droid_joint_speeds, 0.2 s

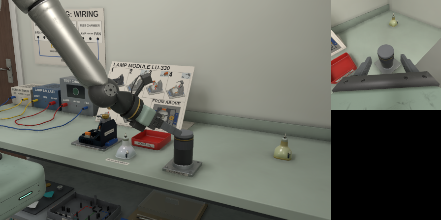R joints -53 16 -15 132 149 28 23, 433 385 136, 51 68 -54, 80 -60 0, 80. Torso joints 484. Base. Camera 775 -348 405, -42 87 -26, 90 44 2

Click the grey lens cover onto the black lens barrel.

[0.05, -0.32, 0.03, 0.13, -0.18, -0.17, 0.11, 0.28, 0.000, 0.000, 0.000, 0.00]
